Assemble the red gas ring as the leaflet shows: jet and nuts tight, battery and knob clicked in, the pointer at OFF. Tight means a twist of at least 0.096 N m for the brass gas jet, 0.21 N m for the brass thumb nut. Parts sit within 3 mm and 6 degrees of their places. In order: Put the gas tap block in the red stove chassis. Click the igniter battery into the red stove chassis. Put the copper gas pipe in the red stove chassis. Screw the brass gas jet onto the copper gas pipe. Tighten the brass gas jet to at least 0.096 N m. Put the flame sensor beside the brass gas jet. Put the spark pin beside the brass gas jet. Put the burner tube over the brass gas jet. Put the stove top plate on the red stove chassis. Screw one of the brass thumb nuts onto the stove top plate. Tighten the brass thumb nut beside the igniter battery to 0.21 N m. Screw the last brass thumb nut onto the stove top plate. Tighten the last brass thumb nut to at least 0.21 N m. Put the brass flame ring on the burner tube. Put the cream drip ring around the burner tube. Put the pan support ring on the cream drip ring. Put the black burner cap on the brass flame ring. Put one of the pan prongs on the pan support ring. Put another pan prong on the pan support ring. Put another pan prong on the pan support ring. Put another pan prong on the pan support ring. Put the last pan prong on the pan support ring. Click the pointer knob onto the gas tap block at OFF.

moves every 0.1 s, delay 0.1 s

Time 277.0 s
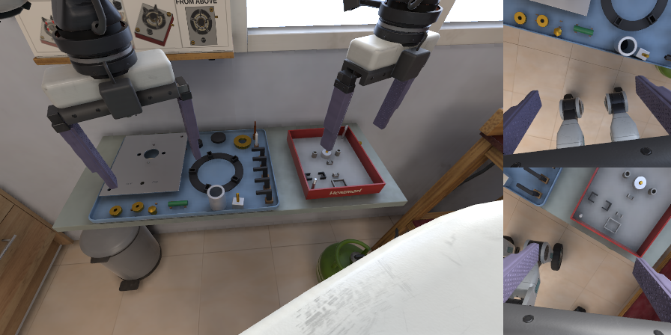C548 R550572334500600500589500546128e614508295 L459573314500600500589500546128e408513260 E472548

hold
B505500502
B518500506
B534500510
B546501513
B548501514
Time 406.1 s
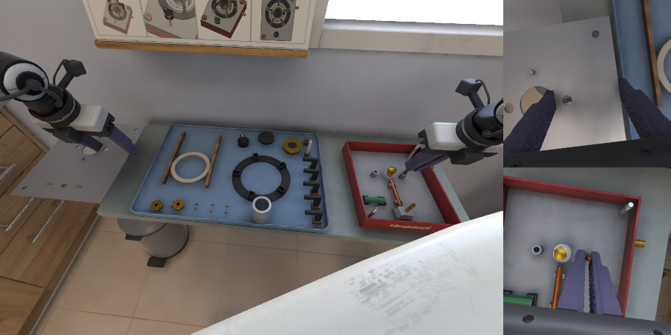C552 R603614338503595531600500491006e629509262 L412611350503595531599500490081e387537258 E480552

R500505500
hold
hold
R500502500
R500495500
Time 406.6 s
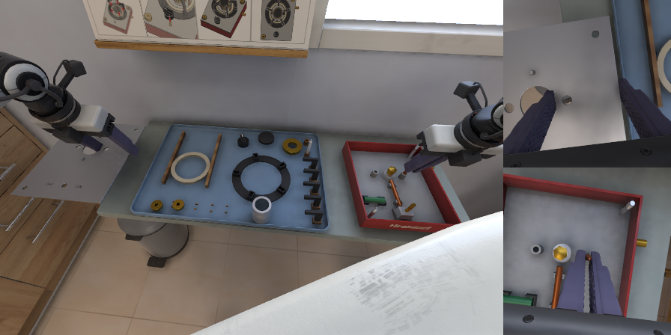C552 R603616338503595531600500491006e629509262 L412611350503595531599500490081e387537258 E480552

hold
hold
R500501499
R500502499
R500502500
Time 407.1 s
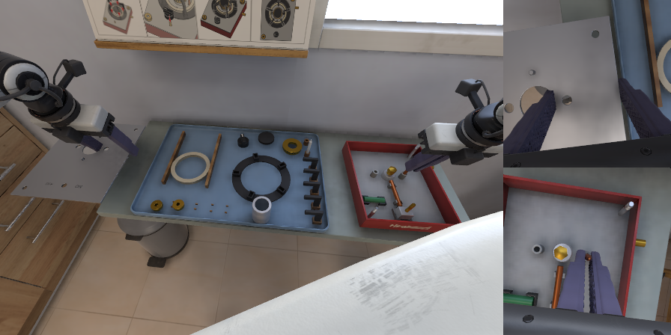C552 R603615338503595531600500491006e629509261 L412611350503595531599500490081e387537258 E480552

R500502500
hold
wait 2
R500501500
R500503500
R500504500
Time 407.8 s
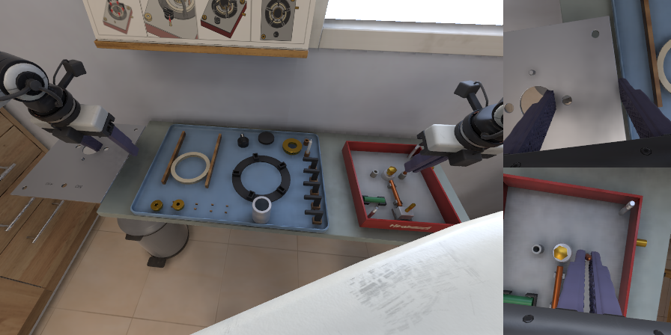C552 R603616338503595531600500491006e630509262 L412611350503595531599500490081e387537258 E480552

R500503500
R500503499
R500503499
R500504500
R500504500
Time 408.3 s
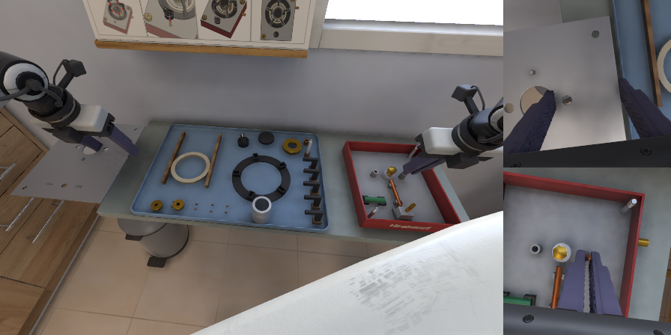C552 R603617338503595531600500491006e630510263 L412611350503595531599500490081e387537258 E480552

R500503500
R500503500
R500503500
R500502500
R500501500
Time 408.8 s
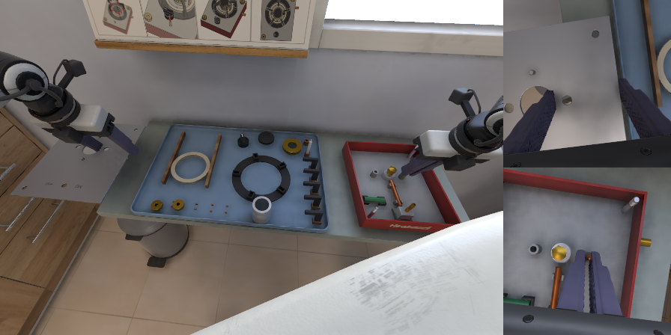C552 R603619338503595531600500491006e630511263 L412611350503595531599500490081e387537258 E480552

hold
hold
R500501500500500501511
R500500500
hold
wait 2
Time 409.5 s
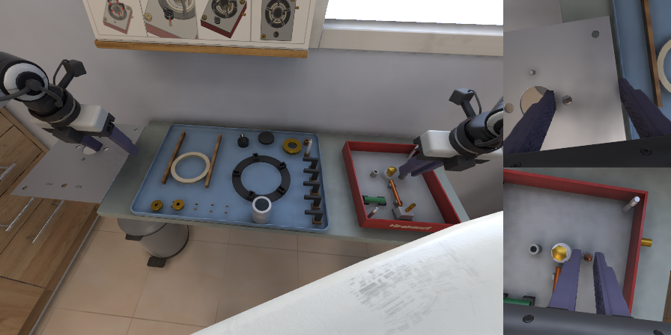C552 R603619338502595531600500491017e630511263 L412611350503595531599500490081e387537258 E480552

hold
R501497500
R500494499
R500492498
R500492498
R500492499
R500492499
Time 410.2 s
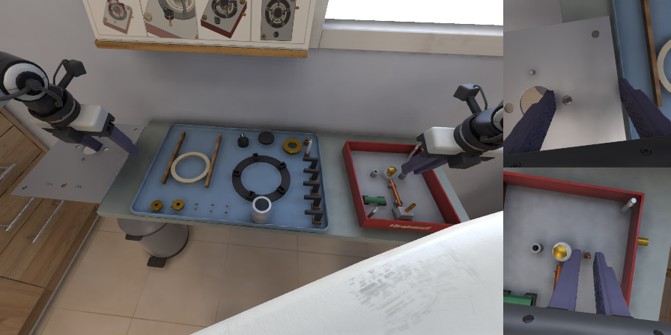C552 R603616337503595531600500491017e629508261 L412611350503595531599500490081e387537258 E480552

R500490498
R500487497
R500486497
R499487497
R500487497
